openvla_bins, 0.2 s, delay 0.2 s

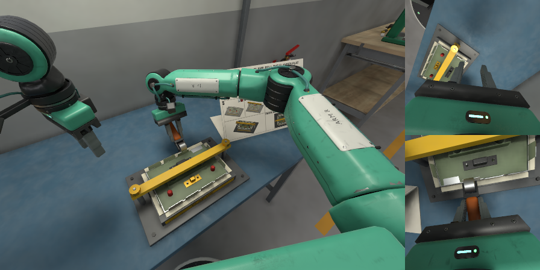R -101 6 623, 17 86 48, -83 39 -39, 28. L -257 27 375, 0 70 71, -86 -37 36, 41. Base. Head -10 45. Camera 1397, 0 -70 -71

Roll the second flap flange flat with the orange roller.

131 129 121 152 117 140 0 128 128 128 128 128 128 95 128 128 128 128 128
